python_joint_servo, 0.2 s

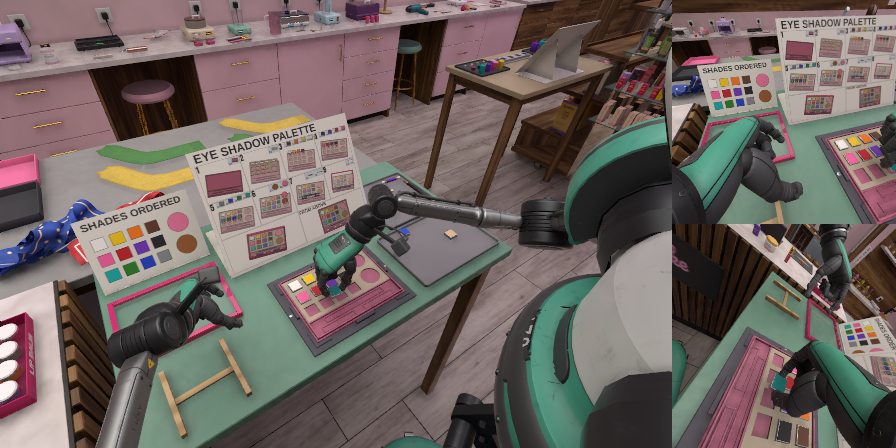R joints 13 42 -24 111 60 -67 -27, 417 -154 52, 0 0 -100, 53 84 0, 11, tips 15 28 124, 16 65 126, 7 44 66, -10 41 59, -21 40 54. L joints 65 40 -81 84 -90 34 -156, 539 31 107, -20 -53 -82, -94 35 0, 45, tips 15 -6 124, 15 -87 126, 6 -44 74, -10 -40 66, -22 -39 59. Torso joints 382. Base. Camera 171 262 658, 39 -65 -66, -85 -53 3
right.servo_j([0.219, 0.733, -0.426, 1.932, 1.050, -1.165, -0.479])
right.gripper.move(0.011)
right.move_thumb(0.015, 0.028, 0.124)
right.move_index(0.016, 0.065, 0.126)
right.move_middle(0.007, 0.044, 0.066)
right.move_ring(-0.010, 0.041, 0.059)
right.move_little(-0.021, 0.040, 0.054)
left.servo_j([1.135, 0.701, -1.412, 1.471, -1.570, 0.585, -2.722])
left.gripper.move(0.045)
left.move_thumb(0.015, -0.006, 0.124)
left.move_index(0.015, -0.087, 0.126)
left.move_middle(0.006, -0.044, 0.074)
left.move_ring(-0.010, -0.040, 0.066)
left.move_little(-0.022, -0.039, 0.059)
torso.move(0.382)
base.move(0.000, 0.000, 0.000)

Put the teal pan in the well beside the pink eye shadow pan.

right.servo_j([0.314, 0.659, -0.497, 1.867, 1.047, -1.202, -0.524])
right.gripper.move(0.000)
right.move_thumb(0.015, 0.035, 0.122)
right.move_index(0.016, 0.059, 0.125)
right.move_ring(-0.010, 0.041, 0.060)
left.servo_j([1.134, 0.701, -1.411, 1.471, -1.568, 0.585, -2.723])
left.move_index(0.015, -0.088, 0.126)
left.move_little(-0.021, -0.039, 0.059)
